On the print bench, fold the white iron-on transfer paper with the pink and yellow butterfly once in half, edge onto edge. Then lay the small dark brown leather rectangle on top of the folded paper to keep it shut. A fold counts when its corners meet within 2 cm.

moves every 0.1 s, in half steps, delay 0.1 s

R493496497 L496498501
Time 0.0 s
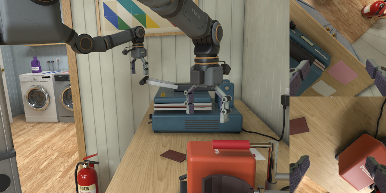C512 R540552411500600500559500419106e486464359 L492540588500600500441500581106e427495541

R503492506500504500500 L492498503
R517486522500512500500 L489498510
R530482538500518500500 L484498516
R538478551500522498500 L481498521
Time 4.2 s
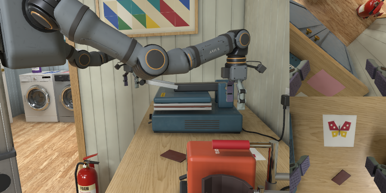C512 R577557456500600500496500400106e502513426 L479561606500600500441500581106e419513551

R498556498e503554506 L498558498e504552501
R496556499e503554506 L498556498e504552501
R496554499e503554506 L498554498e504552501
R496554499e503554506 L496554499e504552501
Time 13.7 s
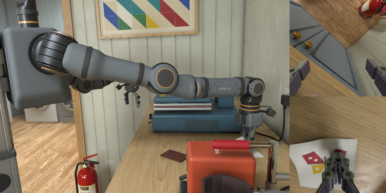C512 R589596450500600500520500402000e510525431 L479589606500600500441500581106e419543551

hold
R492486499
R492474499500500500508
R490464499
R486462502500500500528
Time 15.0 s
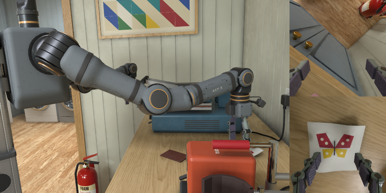C512 R581587454501600500520500402070e504540426 L479590606500600500441500581106e419542551

R492496501
hold
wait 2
R498498498500526500500
R499500496500552500500
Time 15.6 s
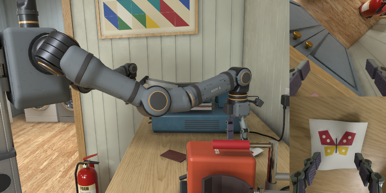C512 R579587454500600500520500402070e503541426 L479590606500600500441500581106e419542551

R503502493500576500500
R503504493502584500500
R503504492502586500500
R503502492502586500500
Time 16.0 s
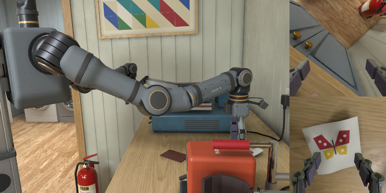C512 R580588454500600500487500401070e504541426 L479590606500600500441500581106e419543551

R503502492500586500500
R503502493500586500500
R503502493500586500500
R501504494500584500500
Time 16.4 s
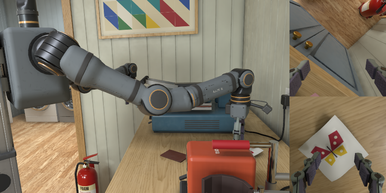C512 R581589453500600500443500418070e504540426 L479589606500600500441500581106e419543551

R503504492500584500500
R503504492500584500500
R503506492500580500500
R501510494500570500500
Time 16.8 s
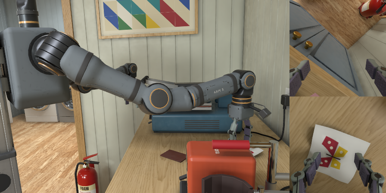C512 R582590452500600500412500452070e505539426 L479590606500600500441500581106e419543551

R499520496500548500500
R498530498
R496532501
R496528499
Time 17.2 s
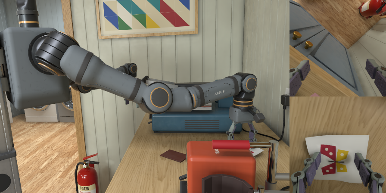C512 R583593451500600500402500482070e505539426 L479590606500600500441500581106e419543551

hold
R496506499
hold
hold
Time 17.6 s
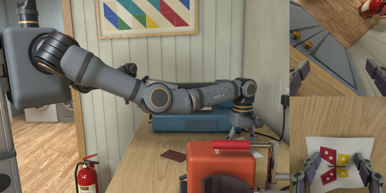C512 R583596451500600500402500482070e504539426 L479589606500600500441500581106e419542551

hold
R496500501500500500492
hold
hold
R496502499500500500490
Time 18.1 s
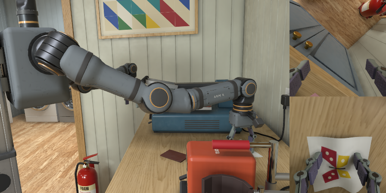C512 R582596451500600500402500482062e505539426 L478589606500600500441500581106e419542551

R498502498500500500504
R498504498500500500506
R498504498
hold
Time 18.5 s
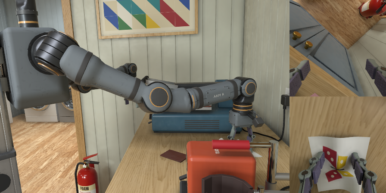C512 R583596451500600500402500482057e505539427 L478590606500600500441500581106e419542551

R496500499502500500494
R496500499502500498490
hold
hold
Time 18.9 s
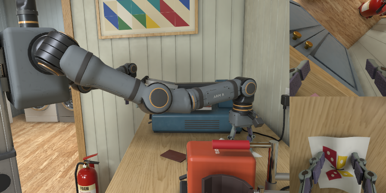C512 R582596451500600500402500482054e505539426 L478589606500600500441500581106e419542551

R498502498500500500493
hold
R498502498500500500490
R498502498500500500505
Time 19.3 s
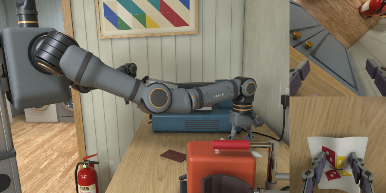C512 R583595451500600500402500482046e504539426 L478590606500600500441500581106e419542551

R496504499500500500507
hold
hold
hold
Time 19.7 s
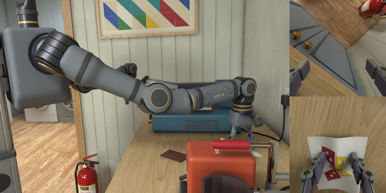C512 R583595451500600500402500482050e504539426 L479589606500600500441500581106e419542551

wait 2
R496502499500500500490
R496500499500500500490
R496500499500500500490
R496500499500500500490
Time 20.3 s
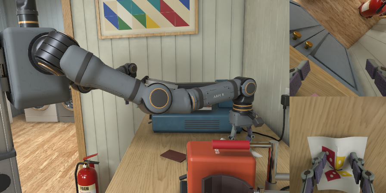C512 R582595451500600500402500482045e504539426 L479589606500600500441500581106e419542551

R498502498
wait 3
R498498498500500500514
R498488498
R498472498500500500528
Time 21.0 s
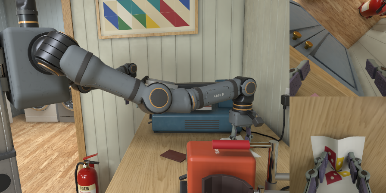C512 R582595451500600500402500482039e504539426 L478590606500600500441500581106e419542551

R498456500
R495450507500500498519
R493456519
R489468534
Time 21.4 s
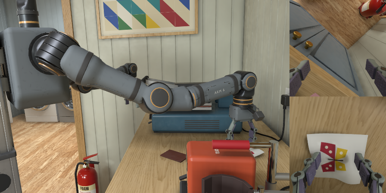C512 R583589451500600500402500482070e505539426 L479589606500600500441500581106e419542551

R487480548
R489488546
R490492532
hold
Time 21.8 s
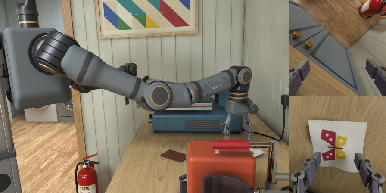C512 R581586458500600500402500482070e505538430 L479590606500600500441500581106e419542551

hold
hold
hold
R498498498
hold
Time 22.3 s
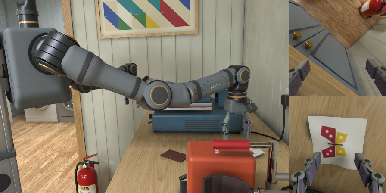C512 R581586459500600500402500482070e504538431 L479590606500600500441500581106e419543551

R499502494502510500508
R499508490502530500500
R500514486502550500516
R502518484500562500500
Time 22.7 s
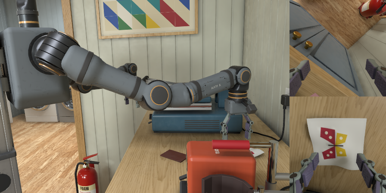C512 R581587459500600500400500490081e505538430 L479590606500600500441500581106e419543551

R502518484500568500508
R502520484500568500500
R502522486500560500504
R500526488500542500500
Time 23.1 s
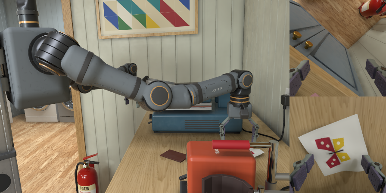C512 R582590456500600500404500527094e505538429 L479590606500600500441500581106e419543551

R499528492500524500500
R497530496
R496530499
R496526499
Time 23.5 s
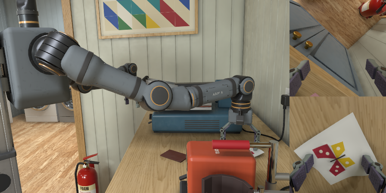C512 R583595455500600500409500541095e505538429 L479590606500600500441500581106e419543551

R496518499
hold
hold
hold
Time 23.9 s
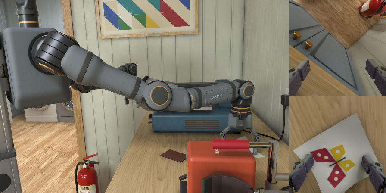C512 R583598455500600500409500540095e505538429 L479589606500600500441500581106e419543551

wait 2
R496500501500500500495
R496498501500500500490
R496496501500500500490
R496498499
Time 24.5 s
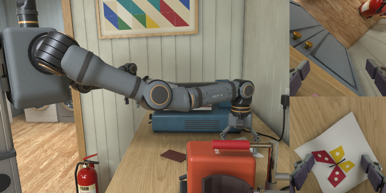C512 R583598455500600500409500540088e505537430 L478589606500600500441500581106e419542551

hold
hold
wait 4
R495502497500500500492
R495500497500500500490
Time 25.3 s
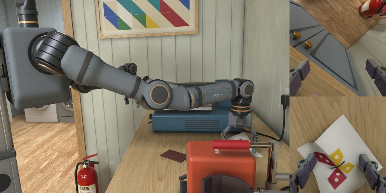C512 R583597455500600500409500540086e505537430 L478589606500600500441500581106e419542551

R495498497
R496498499500500500490
R496502499500500500490
R498502498
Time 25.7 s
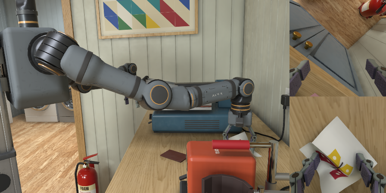C512 R582596455500600500409500540072e505537430 L478589606500600500441500581106e419542551

R495502497500500500494
hold
R495504497
R495502497
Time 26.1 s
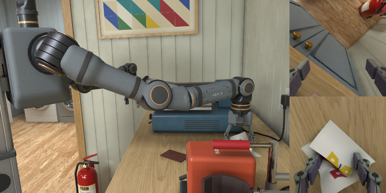C512 R583596455500600500409500540064e505538429 L479590606500600500441500581106e419542551

R495496497
R495490497
R496482499
R496476499
R496474499500500500503
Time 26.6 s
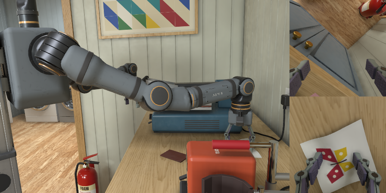C512 R583595455500600500409500540063e505538429 L479590606500600500441500581106e419542551

R496474499500500500504
R498468498
R498462498500498500500
R496464501500486500500
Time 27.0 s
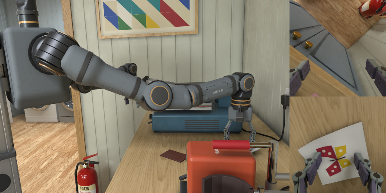C512 R582591455500600500409500540067e505538429 L479589606500600500441500581106e419543551

R494470501500470500500
R495478505500452500500
R495482507500438500504
R494486511500430500500
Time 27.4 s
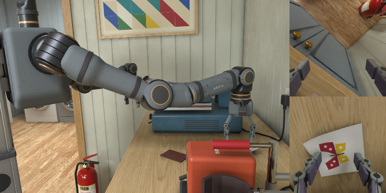C512 R582587455500600500404500529067e505537429 L479589606500600500441500581106e419543551

R494488513500426500505
R494490513500426500500
R494492511500430500500
R493494507500448500500
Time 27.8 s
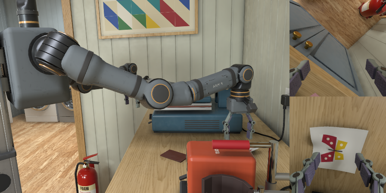C512 R582585457500600500401500490072e505536430 L479590606500600500441500581106e419542551

hold
hold
hold
hold
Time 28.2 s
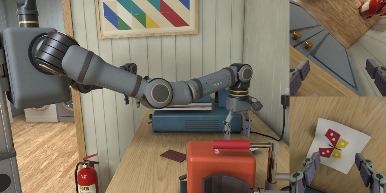C512 R582584458500600500405500468072e505536430 L479590606500600500441500581106e419543551

R498498500500466500497
R498500502500432500500
R498502502502404498500
R498504502502394498500
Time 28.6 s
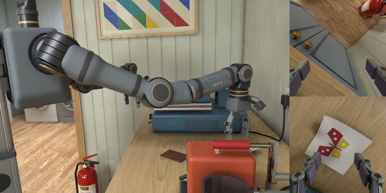C512 R582585459499600500414499449069e505536431 L479590606500600500441500581106e419543551

R498504500500390498500
R500502500500388500496
R498502502500388500500
R498502502500388500500
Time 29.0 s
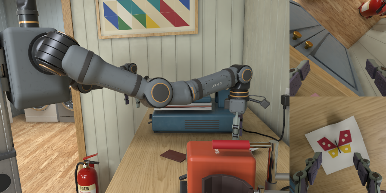C512 R582586459500600500458500409065e505536431 L479589606500600500441500581106e419543551

R498504502500390498500
R498506500500390498497
R498506500500390500500
R498508500500388500500
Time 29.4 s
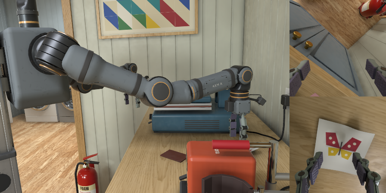C512 R583587460500600500517500402062e506535432 L479590606500600500441500581106e419543551

R500506502500388500500
R500508502500388500497
R498506502500390498500
R498508502500392498500
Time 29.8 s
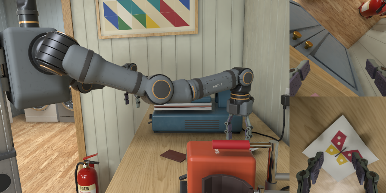C512 R583588460499600500571501430059e506534433 L479590606500600500441500581106e419543551

R498510502500400498500
R498516502500416500500
R496524501500444500500
R496530501500470500500
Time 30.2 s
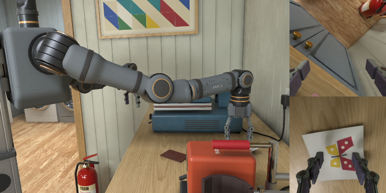C512 R584591460499600500597500476059e506533433 L479589606500600500441500581106e419543551

R496528499
R496522499
hold
hold
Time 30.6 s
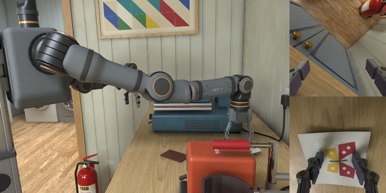C512 R584595461499600500599501484059e507532434 L479590606500600500441500581106e419543551

R493500497500500500497
R493498497500500500496
R493498497500500500508
R494498499500500500510
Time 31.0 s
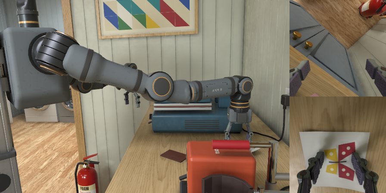C512 R584596461500600500599500484055e507532435 L479590606500600500441500581106e419543551

hold
hold
hold
R495498497500500500490
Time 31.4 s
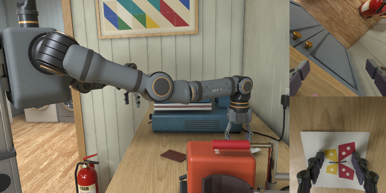C512 R584596461499600500599500484063e506532435 L479590606500600500441500581106e419543551

R495496497500500500490
hold
hold
hold
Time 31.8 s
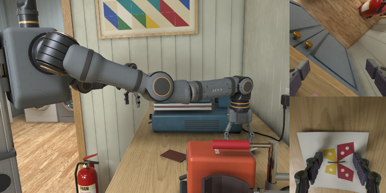C512 R584596461499600500599501484059e507532435 L479589606500600500441500581106e419543551

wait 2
R494500499
hold
R489500506
R484500512
R473500524
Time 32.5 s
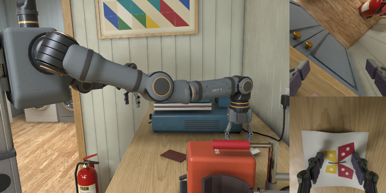C512 R584596461500600500599500484058e506532435 L479589606500600500441500581106e419542551

R462500534
R452500547
R444500557
R441500563
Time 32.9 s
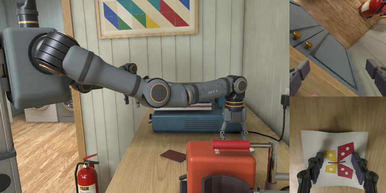C512 R579596465500600499599500484058e503538435 L479590606500600500441500581106e419542551

R437500568
R437500570
R435500570
R439500567
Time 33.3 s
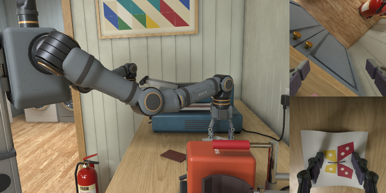C512 R571596476500600499599500484058e498544439 L479590606500600500441500581106e419542551

R441500563
R450500556
R456500547
R467500535
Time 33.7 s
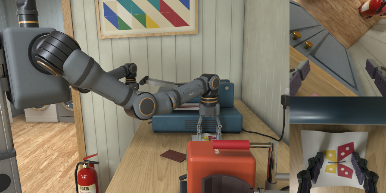C512 R562596486500600499599500484058e493548444 L479590606500600500441500581106e419542551

R475500524
hold
R491500505
hold
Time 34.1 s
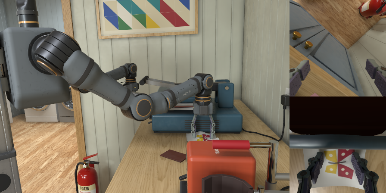C512 R558596491500600499599500484058e490549446 L479590606500600500441500581106e419542551

hold
L498496498
R496490501e502488502 L498488498e504484501
R496476501e502472502 L498472498e504470501
R498454498e502454502 L498454498e504452501
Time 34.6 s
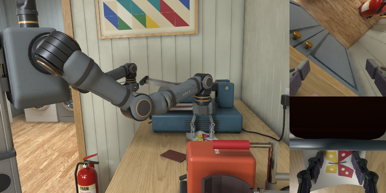C512 R557596491500600499599500484058e490549446 L479589606500600500441500581106e419542551

R498436498e504442501 L498436498e504440501
R497432496e504438501 L497432496e505436503
R498434498e505438503 L497434496e504436501
R498440498e505438503 L498440498e504438501
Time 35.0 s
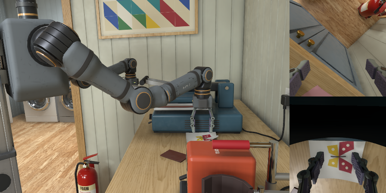C512 R557587491500600500599500484058e490542446 L479581606500600500441500581106e419535551

R500444498e503440504 L498444498e504438501
R498446498e502440502 L498446498e504438501
R498450498e502440502 L498450498e504440501
R498462498e502448502 L497462496e504446499
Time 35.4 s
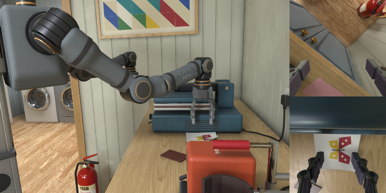C512 R557578491499600500599501484058e490533446 L479572606500600500441500581106e419526551

hold
hold
hold
hold
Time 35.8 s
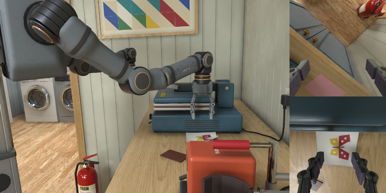C512 R557574491499600500599501484058e490528446 L479568606500600500441500581106e419521551

L498496498
hold
R493498493500502500510
R473508468502512500500
R444520435502524500520
